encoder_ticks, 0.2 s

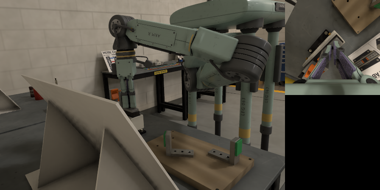R joints -59 104 61 124 62 105 152, 565 -36 127, 1 0 -100, 69 72 1, 4. Torso joints 591. Base. Camera 934 523 315, -59 -77 -24, -78 62 -7
1375,3228,2739,3457,2751,3245,3772,4,591,0,0,2048

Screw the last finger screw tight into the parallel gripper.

1376,3223,2735,3459,2752,3250,3792,0,591,0,0,2048
